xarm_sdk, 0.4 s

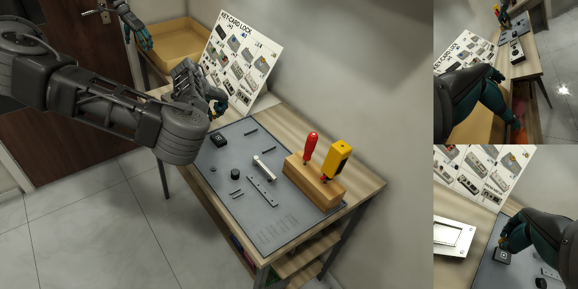R 520 -161 107, -4 2 -100, 99 -13 -4, 8, tips 16 35 124, 23 59 125, 6 56 125, -10 42 56. L 453 394 149, 0 0 -100, -42 91 0, 96, tips 15 12 123, 21 -106 124, 4 -106 125, -13 -107 122. Base. Camera 93 -871 783, 37 60 -71, 85 -53 -1
right.set_servo_cartesian([519.7, -161.2, 107.2, -177.8, -0.9, 82.4])
right.set_gripper_position(71)
right.move_thumb(15.6, 34.7, 124.4)
right.move_index(23.4, 59.4, 125.1)
right.move_middle(6.1, 56.2, 125.5)
right.move_ring(-9.9, 42.2, 56.3)
left.set_servo_cartesian([453.3, 393.7, 148.9, -179.9, -0.2, -154.9])
left.set_gripper_position(850)
left.move_thumb(15.1, 12.1, 123.1)
left.move_index(21.1, -105.7, 124.2)
left.move_middle(4.0, -106.2, 125.3)
left.move_ring(-12.5, -106.9, 121.6)
base.move(0.0, 0.0, 0.0)

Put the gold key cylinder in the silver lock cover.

right.set_servo_cartesian([506.2, -62.5, 94.9, -177.7, -1.4, 90.6])
right.set_gripper_position(0)
right.move_thumb(16.2, 44.3, 121.6)
right.move_index(22.6, 54.9, 123.6)
right.move_middle(6.4, 50.8, 123.1)
right.move_ring(-9.9, 41.8, 56.5)
left.set_servo_cartesian([453.4, 393.7, 149.0, -179.9, -0.2, -154.9])
left.move_thumb(15.0, 12.0, 123.1)
